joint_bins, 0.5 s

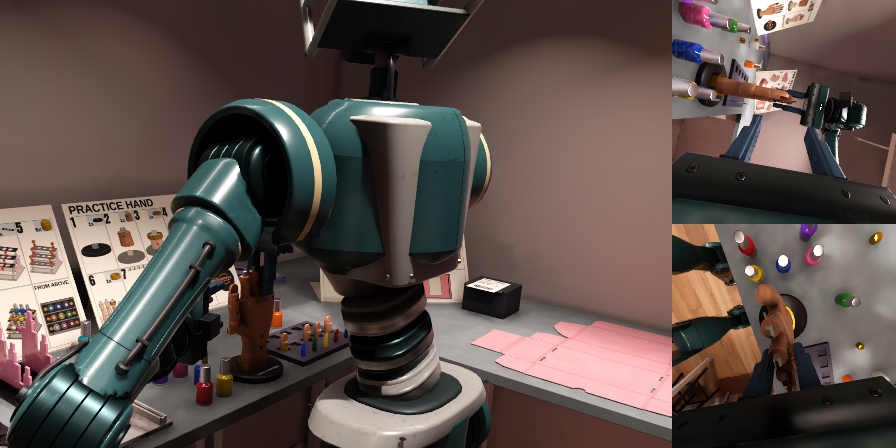R joints 100 39 -111 124 -92 73 -6, 351 -127 170, 0 0 -100, 100 0 0, 26. L joints -13 51 -36 130 137 -17 -19, 291 43 182, 38 -93 0, 0 0 100, 56. Torso joints 455. Base. Camera -479 772 527, 58 -79 -18, -79 -60 7

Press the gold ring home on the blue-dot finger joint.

128 127 129 126 129 128 127 31 128 128 128 128 128 128 128 130 128 128 128 128
